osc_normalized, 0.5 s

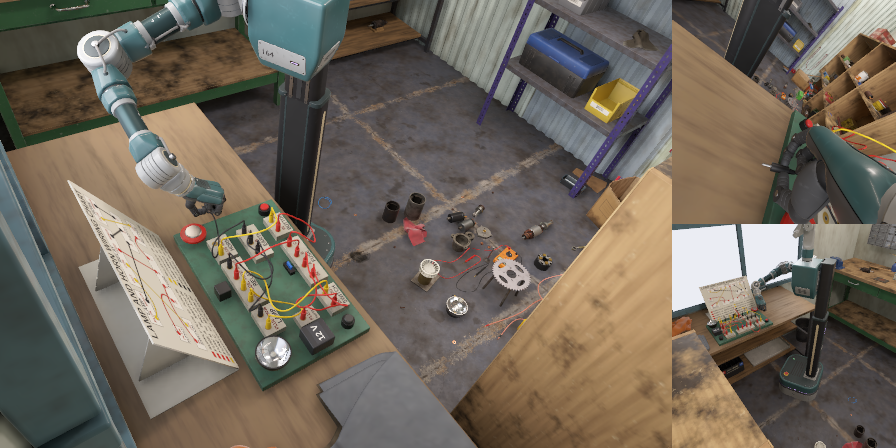R 413 -4 820, 3 4 -100, -81 58 0, 0, tips 17 35 106, 21 56 108, 7 45 63, -10 43 56, -22 42 51. Base. Camera 1112 546 1791, -64 -19 -74, -43 89 14

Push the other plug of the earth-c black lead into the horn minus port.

[0.021, 0.052, 0.343, 0.218, -0.157, 0.044, 1.00, 0.011, 0.001, 0.003, 0.000, 0.000, 0.000, 0.000, 0.000, 0.000, 0.000, 0.000, 0.000, 0.000, 0.000, 0.000, 0.000, 0.000, 0.000]
